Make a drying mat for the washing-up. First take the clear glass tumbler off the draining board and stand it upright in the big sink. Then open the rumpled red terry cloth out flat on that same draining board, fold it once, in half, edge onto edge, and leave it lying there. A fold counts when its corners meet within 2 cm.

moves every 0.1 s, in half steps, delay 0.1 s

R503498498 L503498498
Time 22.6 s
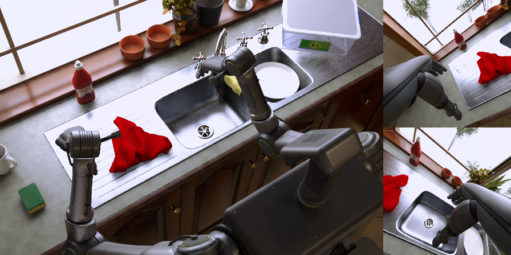C554 R529815527500600500444500583114t518487647i525624648m505625649r485625645l467623622e587828479 L428807445500600500556500417114t518513647i525376648m505376649r485375645l467377622e439818369

R503502498 L503502498
R502512499e498512501 L503512498e503516505
R502528499e499528503 L502526499e503530505
R503544501e501544502 L503542501e503546505
R503556501e502554496 L503554501e507556503
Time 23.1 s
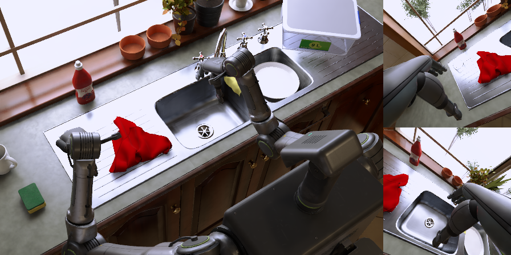C554 R529817527500600500444500583114t518487647i525624648m505625649r485625645l467623622e587830479 L429809445500600500556500417114t518513647i525376648m505376649r485375645l467377622e439820369

R503558501e502556496 L503558501e508560502
R503558498e502556496 L503556498e507558500
R503552498e502552499 L503550498e504554502
R503546498e499548503 L503546498e502550503
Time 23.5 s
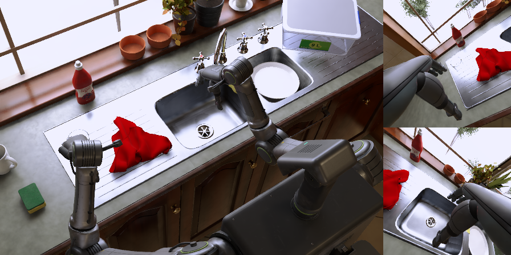C554 R529827527500600500444500583114t518487647i525624648m505625649r485625645l467623622e588839478 L429819445500600500556500417114t518513647i525376648m505376649r485375645l467377622e440830369

R503544498e499546503 L502544499e501550504
R503548498e499548503 L502548499e502550503
R503548498e499550503 L502546499e501550504
R502550499e499550503 L503548498e503554505
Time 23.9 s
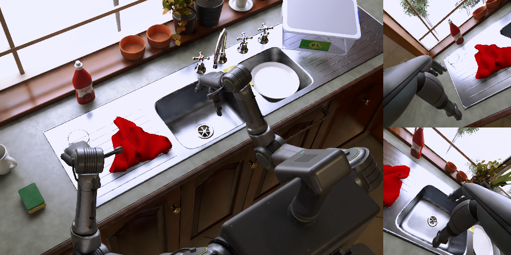C554 R529836527500600500444500583114t518487647i525624648m505625649r485625645l467623622e588848478 L428828445500600500556500417114t518513647i525376648m505376649r485375645l467377622e440839369

R502550499e499550503 L503548498e503554505
R503548501e499550503 L502548499e503552505
R504540499e500544507 L502540499e498546508
R504526499e499532510 L502524499e497532509
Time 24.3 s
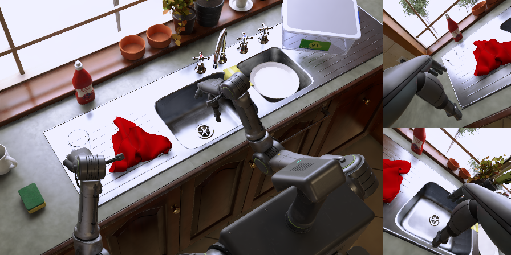C554 R529845527500600500444500583114t518487647i525624648m505625649r485625645l467623622e588857478 L429837445500600500556500417114t518513647i525376648m505376649r485375645l467377622e440848369

R502510499
L504500499
hold
hold
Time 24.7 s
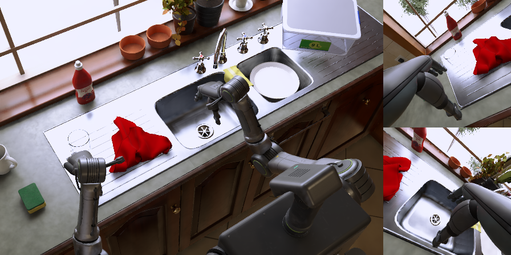C554 R529848527500600500444500583114t518487647i525624648m505625649r485625645l467623622e587861479 L428840445500600500556500417114t518513647i525376648m505376649r485375645l467377622e438851369

hold
hold
R522496500508498505500 L493498522503508501500t500497501i500503501m500503500r500503500l500502501
R542492502514496510500 L485496546505518504500t500495501i500505501m500505500r500505500l500503502
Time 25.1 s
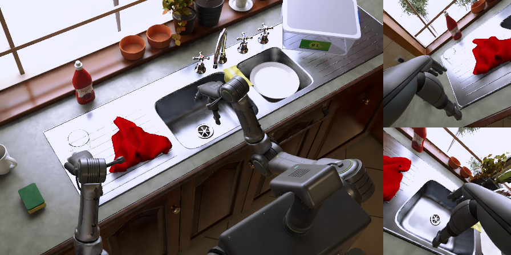C554 R529848527500600500444500583114t518487647i525624648m505625649r485625645l467623622e587861479 L429841445500600500556500417114t518513647i525376648m505376649r485375645l467377622e439852370

R566486507519492514500 L476494573508530505500m500505500r500505500
R586484511516490513500 L470494589510538505500t500498500i500501500m500501500r500504500l500502501
R598482515513488513500 L465494599513542506500t500492502i500503501m500502500l500502501
R605480515511488510500 L462498603513542506500t500499500i500501500
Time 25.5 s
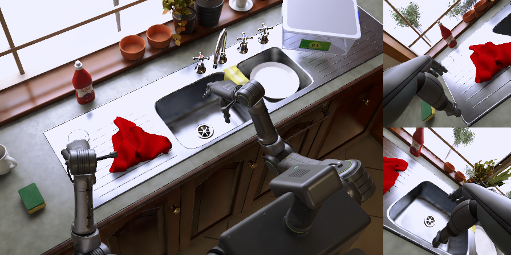C554 R540846529492599510440487579114t518487647i525624648m505625649r485625645l467623622e600865481 L423840458499600504540504408109t518507648i525381649m505380649r485381645l467382625e439849374

R607478514510488508500 L461500609510540505500t500497501i500501500m500501500
R607476514507488507500 L459504613507538503500t500491501i500503500m500502500
R600478514503488505500 L459508613506534501500t500482502i500508502m500505501
R590480513499490503500 L460510607504532502500t500486501i500507501m500504500
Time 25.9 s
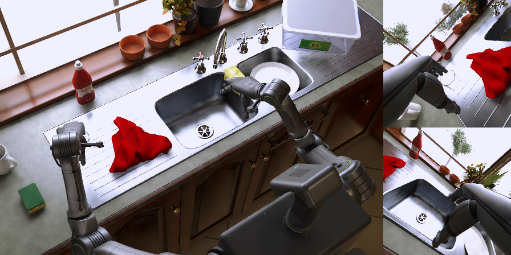C554 R557842533487598516435479574114t518487647i525624648m505625649r485625645l467623622e629862490 L416841478499600508516508402098t518499650i525384650m505382649r485381645l467383626e438843383

R570484512496492498500 L468510590504528502500t500511498i500496499m500499500
R550486508493494497500 L474508570504522502500
R531492504495496496500 L483504540
R514494500 L492500517
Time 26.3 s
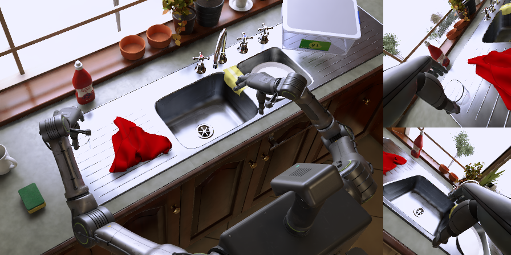C554 R569840535487598513432481571114t518487647i525624648m505625649r485625645l467623622e653851495 L410843493501600509500509400103t518504649i525383650m505383649r485382645l467383626e439833396

hold
hold
hold
hold
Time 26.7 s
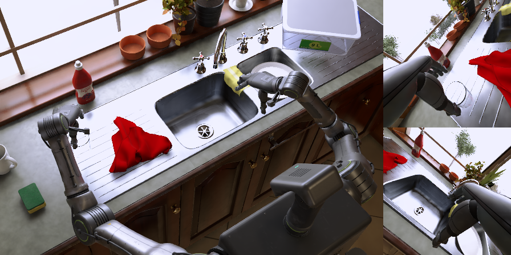C554 R570840535488598513431482570114t518487647i525624648m505625649r485625645l467623622e656849496 L409843494500599510499510401106t518506648i525382650m505383649r485382645l467383626e440831397

hold
hold
R499496496 L499496496
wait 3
L501522497500502500500m500501500r500502500l500502501
L502548496t500496500i500504500m500504500r500504500
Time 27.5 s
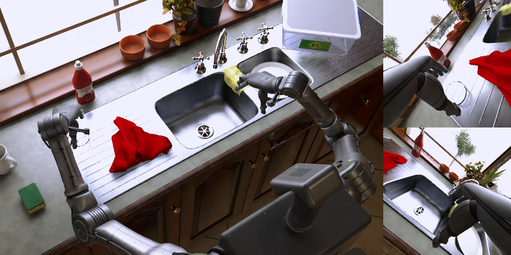C554 R570840535488598513431482570114t518487647i525624648m505625649r485625645l467623622e656849496 L409843494500599510499510401106t518506648i525382650m505383649r485382645l467383626e440831397

L503576498
L501584497t500501500i500499500m500499500
L502578499t500493501i500502500m500502500
L502566496500502500500t500500499i500501500m500501500
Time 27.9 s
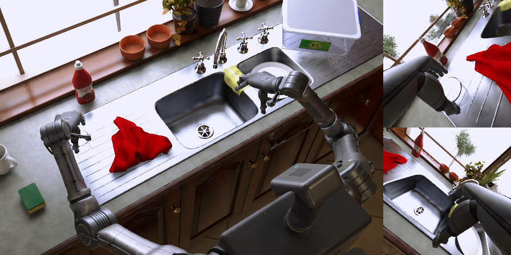C554 R570840535488598513431482570114t518487647i525624648m505625649r485625645l467623622e656849496 L409854494500599510498510401100t518503648i525385650m505386649r485385645l467385627e442837396

L503542498t500497500i500501500m500501500
Lt500488501i500506501m500504500
Lt500501500i500500499m500499500
Li500499499m500499500
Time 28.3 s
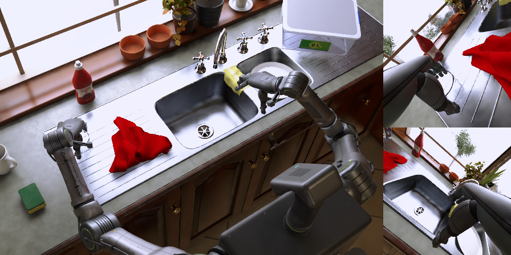C554 R570840535488598513431482570114t518487647i525624648m505625649r485625645l467623622e656849496 L410863494500600510497510401093t518498649i525387650m505387649r485385645l467385627e444841394

hold
Lt500502499i500501500m500502500r500502500l500501501
Lt500497500i500506500m500505500r500505500l500504502
Lt500496500r500505500l500503501
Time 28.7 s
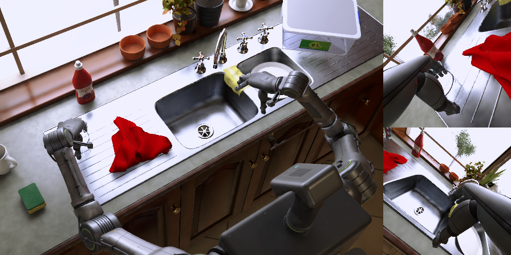C554 R570840535488598513431482570114t518487647i525624648m505625649r485625645l467623622e656849496 L410863494500599510497510401097t518501648i525387649m505387649r485386645l467386627e444841394

Lt500495500i500505500m500505500r500505500
Lt500496500i500506500m500505500r500505500l500503501
Lt500496500i500506500m500505500r500505500l500506502
Lt500496500i500506500m500505500r500505500l500509502
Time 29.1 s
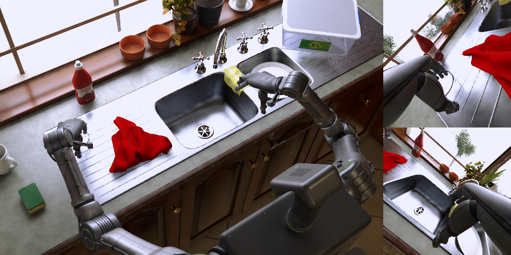C554 R570840535488598513431482570114t518487647i525624648m505625649r485625645l467623622e656849496 L410863494500599510497510401084t518496648i525394649m505394649r485392645l467390628e444841394

Lt500496500i500505500m500505500r500505500l500508501
Lt500496500i500506500m500505500r500505500l500505500
Lt500496500i500500501m500505500r500505500l500504500
Lt500501500i500499500m500505500r500505500l500504500
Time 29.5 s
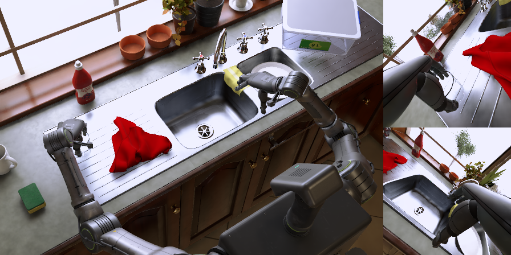C554 R570840535488598513431482570114t518487647i525624648m505625649r485625645l467623622e656849496 L410863495500599510497510401074t518492648i525401649m505400649r485399645l467400630e444841394

Lt500496500i500503500m500501500r500506500
Lt500488499i500508499m500502499
Lt501479499i500511499m500504499
Lt501479499m500505499
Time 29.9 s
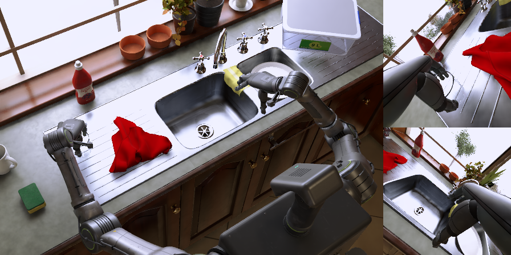C554 R570840535488598513431482570114t518487647i525624648m505625649r485625645l467623622e656849496 L410863494500600510497510401071t518490648i525402649m505401649r485406645l467404630e444841394

Lt501478498i500513499m500508499r500501500l500501500
Lt501479498r500502500l500502500
Li499513499
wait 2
L501472497
L501442497
L508406502503500501500
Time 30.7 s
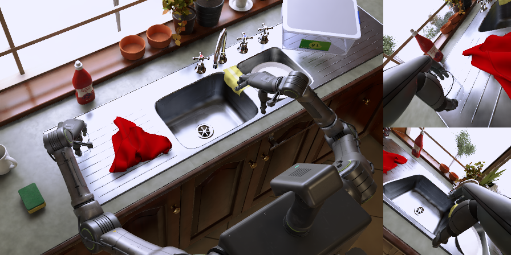C554 R570840535488598513431482570114t518487647i525624648m505625649r485625645l467623622e656849496 L410862494501600510497510400069t518489648i525403649m505401649r485408645l467406630e444841395

L523390506t500479498i500513499m500509499r500503500l500501500
L556402521503506501500
L590428535500512500500
L613462546500516500500
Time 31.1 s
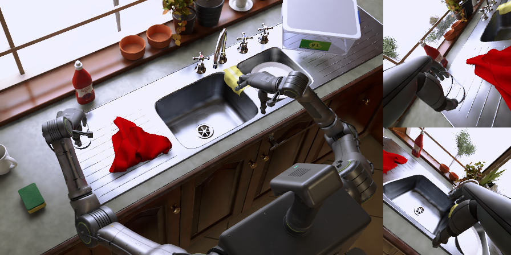C554 R570840535488598513431482570114t518487647i525624648m505625649r485625645l467623622e656849496 L413846496500599511497511401068t519489648i525404649m504402649r485408645l467406630e442835398

L621482550500516500500
L623492549500516500500
L623494549500516500500
L624494548500516500500
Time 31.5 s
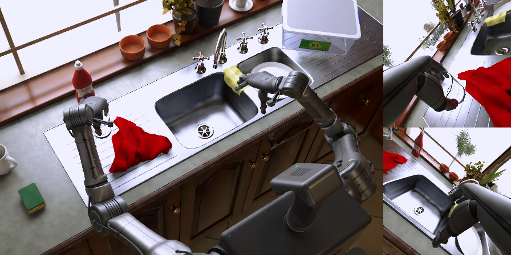C554 R570840535488598513431482570114t518487647i525624648m505625649r485625645l467623622e656849496 L433842505501599511487511401068t519489648i525405649m504402649r485408645l467406630e451836408

L624496548502516499500
L623494549502516499500
L623496549502518499500
L623494549500518500500
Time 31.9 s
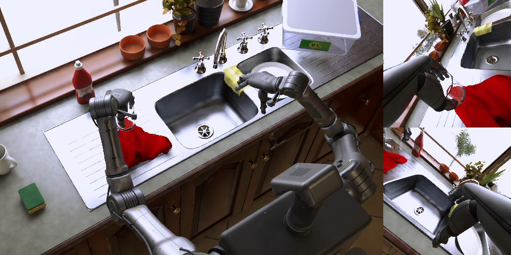C554 R570840535488598513431482570114t518487647i525624648m505625649r485625645l467623622e656849496 L455842515502599511478511403068t519489648i525405649m504402649r485408645l467406630e464837417

L622496547500516500500
L622496547500516500500t499478498i499511499m501508499r500503499l501501500
L623498549500516500500
L623506549502516499500
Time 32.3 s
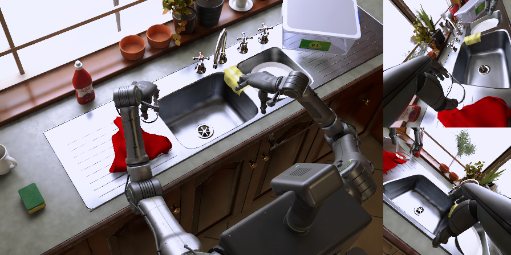C554 R570840535488598513431482570114t518487647i525624648m505625649r485625645l467623622e656849496 L476842524503599510468511406068t519489648i525405649m504402649r485409645l467407630e478836426

L620514548502514499500
L613528546502512499500
L607536543502510499500
L587538534503508501500
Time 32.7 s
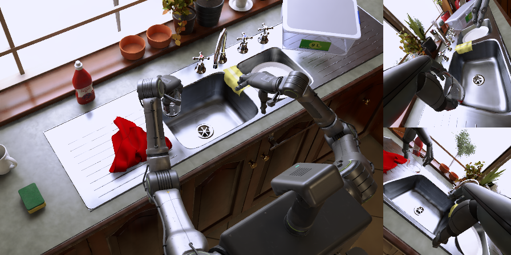C554 R570840535488598513431482570114t518487647i525624648m505625649r485625645l467623622e655849496 L497844534504599510460511409068t518489648i525404649m505402649r485409644l468407630e492833433

L566532524
L536518512503502501500
hold
hold
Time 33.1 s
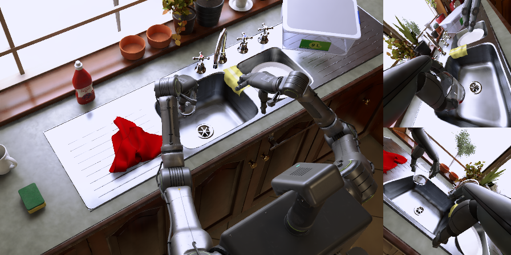C554 R570840535488598513431482570114t518487647i525624648m505625649r485625645l467623622e655849496 L510851540504599510456511411068t518489648i525404649m505402649r485409644l468407630e501833435

hold
hold
L501518497
L501544497
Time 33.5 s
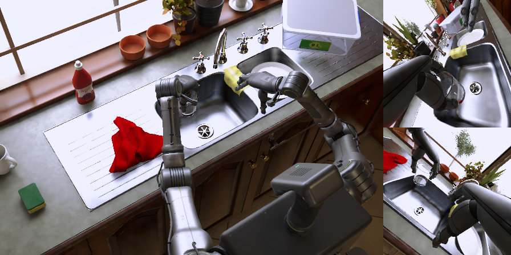C554 R570840535488598513431482570114t518487647i525624648m505625649r485625645l467623622e655849496 L511851540505599510456511411068t518489648i525404649m505402649r485409644l468407630e501833435

L499580496
L499604496500500500500
L499620496
L501626494500500500500
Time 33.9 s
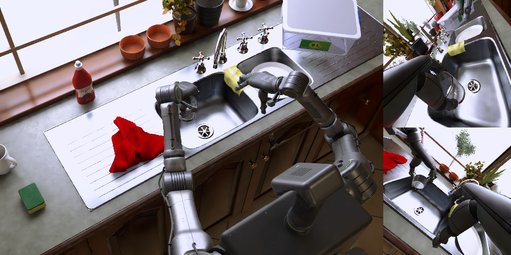C554 R570840535488598513431482570114t518487647i525624648m505625649r485625645l467623622e655849496 L511863540505599510456511411068t518489648i525404649m505402649r485409644l468407630e503838433

L501626494
L499624496500500500500t498478497r501502500
L499616496
L499600496
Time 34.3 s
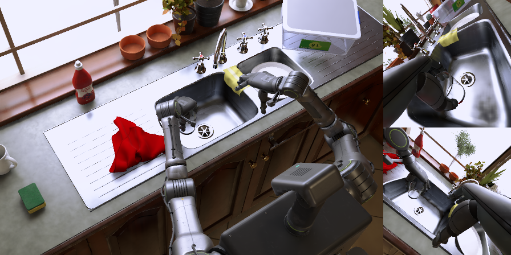C554 R570840535488598513431482570114t518487647i525624648m505625649r485625645l467623622e655849496 L511886540505599509456511411068t518489648i525404649m505402649r485409644l468407630e505843430

L499574496
L499550496
L498534494
L498526494
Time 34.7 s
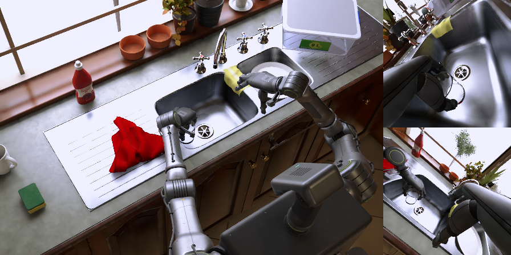C554 R570840535488598513431482570114t518487647i525624648m505625649r485625645l467623622e655849496 L511902540505599509456510411068t517489648i525405649m505402650r485408645l468407630e505843430

L498516494t501478498i499511499
hold
hold
hold
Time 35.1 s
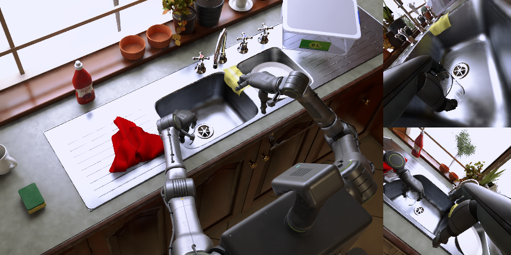C554 R570840535488598513431482570114t518487647i525624648m505625649r485625645l467623622e655849496 L511905540505599510456511411068t517489648i525404649m505402650r485408645l468407630e504843430

L499500496t501484499i499509499m501506499r500502500
L499498496t500494500i500503500m500502500r500501500
L499496496t499500500i500499500m500499500r500499500
Lt499500500l500499500
Lt500501500i500499500m500499500r500499500l500498500
Li500499500m500499500r500499500
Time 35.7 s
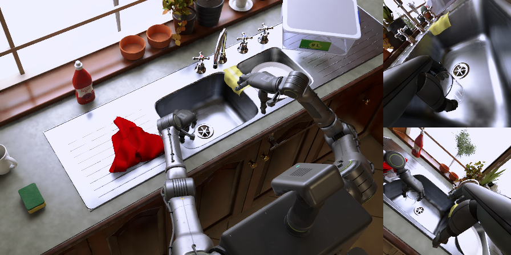C554 R570840535488598513431482570114t518487647i525624648m505625649r485625645l467623622e655850496 L511905540505599509456510411071t517490648i525403649m505400650r485407645l468407630e504842430

Lt500503500i500497500m500497500r500497500l500496500
Lt500506500i500492500m500494500r500491500l500491500
Lt500508500i500489500m500492500r500485500l500486499
L500496493t500508500i500489500m500490500r500484500l500485497
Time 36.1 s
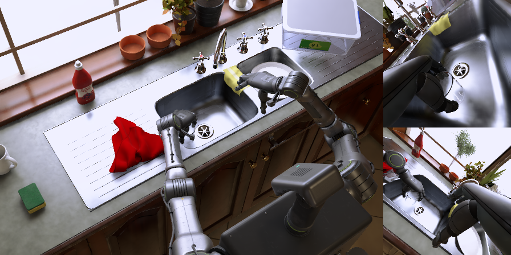C554 R570840535488598513431482570114t518487647i525624648m505625649r485625645l467623622e655849496 L511905540505599510456511411081t517495648i525397650m505395650r485400645l467399630e504843430

L502494492t500507500i500492500m500492500r500488500l500489496
Lm500495499
hold
hold
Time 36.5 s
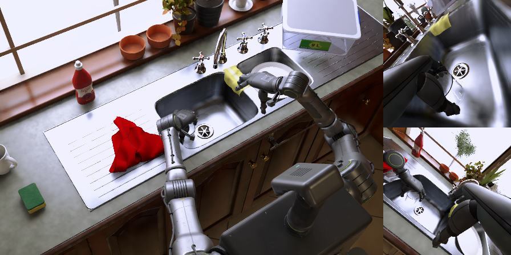C554 R570840535488598513431482570114t518487647i525624648m505625649r485625645l467623622e655849496 L511905540505599510456511411099t517503648i525386650m505386649r485386645l468388628e505844429

L499498496
hold
Rm500499500
Ri498500500m500482499r500490501l500498501
Ri495500500m500452485r500456495l502476508
Ri494500499m502437458r502427464l506440497
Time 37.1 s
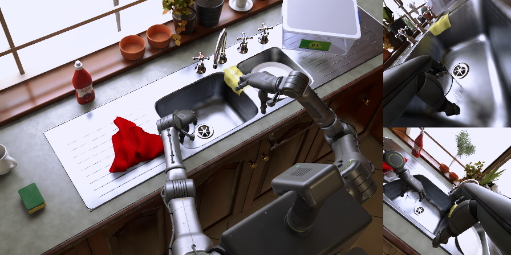C554 R570840535488598513431482570113t518487647i524624648m505612649r485618645l467621624e655849496 L511905540505599510456511411100t517503648i525386650m505386649r485386645l468388628e505843429

Rm503451445r503440440l509428465
Rm503478458r502472448l506454443
Rr501495474l502486458
Ri499500500m500499494r501499494l500501480
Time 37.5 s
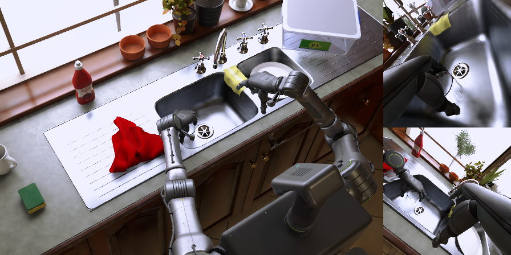C554 R570840535488598513431482570083t518487647i519624647m508553592r488548586l475545582e655849496 L511905540505599510456511411100t517503648i525386650m505386649r485386645l468388628e505843429

Rr500500497
Rr500500497l500501497
Rl500500498
Rr500500497l500500499 L501482494
L501460494
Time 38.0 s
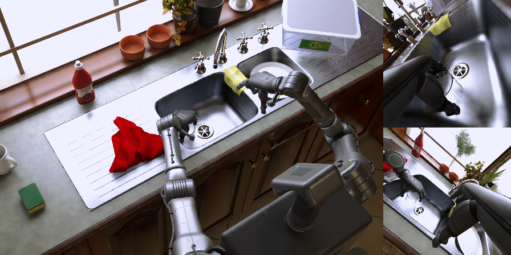C554 R570840535488598513431482570083t518487647i518624647m507552588r488547581l474547571e655849496 L511905540505599510456511411100t517503648i525386650m505386649r485386645l468388628e505843429

L501428494
Rr500501499 L502400496
L501380497
L501370497
